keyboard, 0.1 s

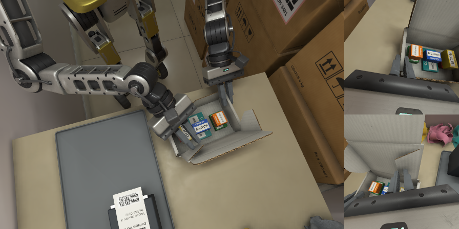R 58 511 71, 58 58 -57, -69 -1 -72, 12. L 179 585 212, 26 64 -72, -94 0 -34, 10. Base. Camera 642, 1 96 27, 100 -1 0

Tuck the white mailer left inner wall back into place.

R> d3 r9 w12 j2 z3 L> x1
